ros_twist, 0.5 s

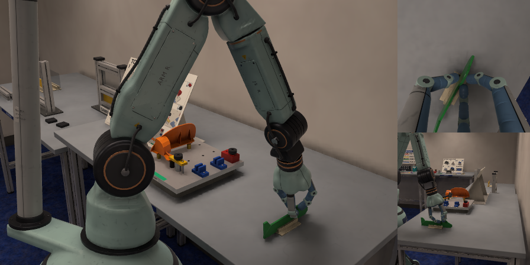R 275 -306 43, 29 -12 -95, -41 -91 -1, 15, tips 0 -18 144, 12 7 142, -12 7 142. Base. Camera -623 -450 612, 84 39 -38, 43 -90 1

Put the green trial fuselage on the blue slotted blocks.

twist: {linear: {x: 0.001, y: 0.000, z: -0.010}, angular: {x: 0.00, y: 0.00, z: 0.00}}
gripper: {position: 0.034}
thumb: {thumb_x: 0.000, thumb_y: -0.012, thumb_z: 0.006}
index: {index_x: 0.015, index_y: 0.009, index_z: 0.007}
middle: {middle_x: -0.015, middle_y: 0.008, middle_z: 0.007}
cmd_vel: {linear: {x: 0.000, y: 0.000}, angular: {z: 0.000}}
